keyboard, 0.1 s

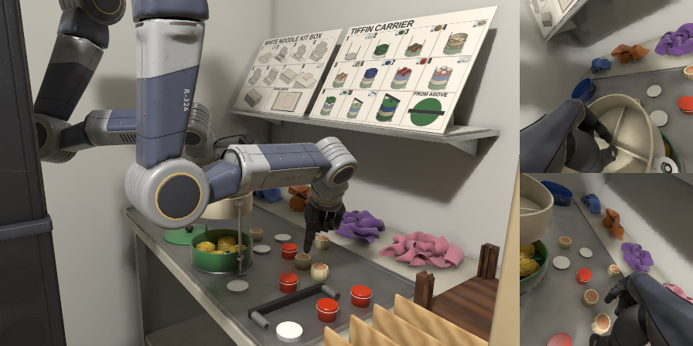R 111 339 782, -17 98 5, 28 0 96, 33, tips 15 14 124, 15 79 125, 6 44 74, -10 40 66, -21 39 59. L -93 280 880, 1 100 9, -17 10 -98, 0, tips 16 -35 124, 16 -54 126, 7 -45 63, -10 -43 56, -22 -41 51. Base. Camera 1240, 0 23 97, 100 0 0

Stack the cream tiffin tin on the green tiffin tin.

L> f7
